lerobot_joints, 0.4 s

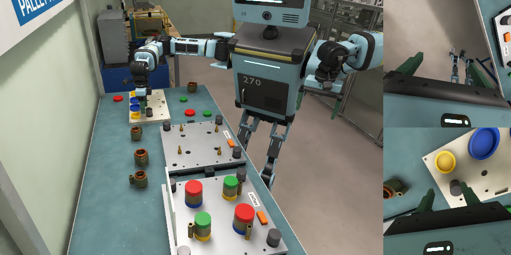R joints 122 72 -104 95 -87 85 -101, 476 -466 957, -1 0 -100, -83 -56 1, 64. L joints -4 123 45 123 122 -85 52, 373 294 1127, 0 0 -100, 0 -100 0, 110. Torso joints 442. Base. Camera 1296 372 1589, -69 -46 -55, -55 83 0
{"right_j1.pos": 121.9, "right_j2.pos": 71.6, "right_j3.pos": -103.8, "right_j4.pos": 95.2, "right_j5.pos": -87.2, "right_j6.pos": 85.3, "right_j7.pos": -101.2, "right_grip.pos": 58, "left_j1.pos": -4.4, "left_j2.pos": 123.1, "left_j3.pos": 45.3, "left_j4.pos": 122.9, "left_j5.pos": 121.7, "left_j6.pos": -85.0, "left_j7.pos": 51.6, "left_grip.pos": 100, "t1.pos": 441.7, "forward.pos": 0.0, "left.pos": 0.0, "turn_left.pos": 0.0}

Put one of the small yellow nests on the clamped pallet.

{"right_j1.pos": 119.3, "right_j2.pos": 70.1, "right_j3.pos": -103.7, "right_j4.pos": 83.7, "right_j5.pos": -87.2, "right_j6.pos": 83.3, "right_j7.pos": -113.9, "right_grip.pos": 58, "left_j1.pos": -4.7, "left_j2.pos": 123.1, "left_j3.pos": 45.2, "left_j4.pos": 122.9, "left_j5.pos": 121.6, "left_j6.pos": -84.9, "left_j7.pos": 51.6, "left_grip.pos": 100, "t1.pos": 443.1, "forward.pos": 0.0, "left.pos": -0.2, "turn_left.pos": 0.0}
